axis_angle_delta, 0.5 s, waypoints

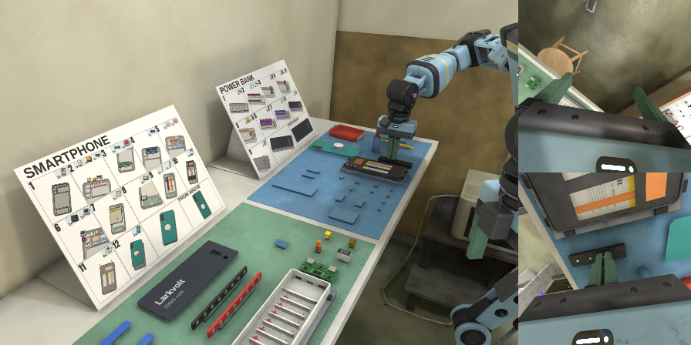R 320 -405 850, 0 0 -100, 94 -35 0, 2. L 290 389 1041, 0 0 -100, -25 97 0, 110. Base. Camera 530 855 1418, 15 -87 -46, -98 -17 0

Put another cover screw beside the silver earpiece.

right position: 0.2 0.1 1.5; rotation: -0.33 0.86 0.38 0.5; gripper: 0.0
left position: 0.0 0.0 0.0; rotation: -0.26 0.04 -0.96 0.8
base: 0.0 0.0 0.0
